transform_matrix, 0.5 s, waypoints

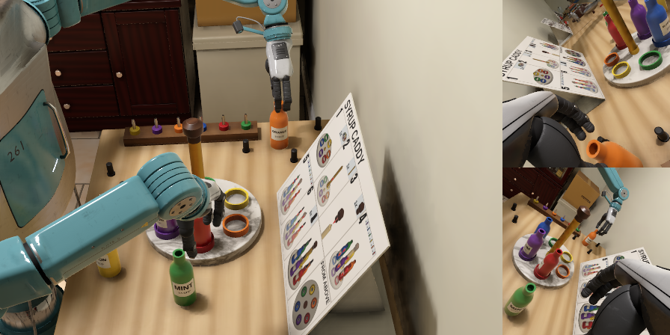R 510 -145 247, 0 0 -100, 11 99 0, 59, tips 15 10 124, 21 84 125, 4 84 125. L 522 417 132, 0 0 -100, -42 91 0, 43, tips 15 -18 124, 24 -76 125, 6 -76 125. Base. Camera 789 -874 1026, -20 74 -64, 97 23 -4
right matrix: -0.994 0.113 -0.001 0.510 0.113 0.994 0.001 -0.145 0.001 0.001 -1.000 0.247; gripper: 0.059; thumb: 0.015 0.010 0.124; index: 0.021 0.084 0.125; middle: 0.004 0.084 0.125
left matrix: -0.908 -0.419 0.002 0.522 -0.419 0.908 0.002 0.417 -0.002 0.001 -1.000 0.132; gripper: 0.043; thumb: 0.015 -0.018 0.124; index: 0.024 -0.076 0.125; middle: 0.006 -0.076 0.125
base: 0.000 0.000 0.000

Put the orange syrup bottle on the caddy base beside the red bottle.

right matrix: -0.994 0.113 -0.001 0.510 0.113 0.994 0.001 -0.146 0.001 0.001 -1.000 0.247; gripper: 0.060
left matrix: -0.908 -0.418 0.002 0.523 -0.418 0.908 0.003 0.416 -0.003 0.002 -1.000 0.118; gripper: 0.041; thumb: 0.015 -0.019 0.124; index: 0.024 -0.075 0.125; middle: 0.006 -0.075 0.125
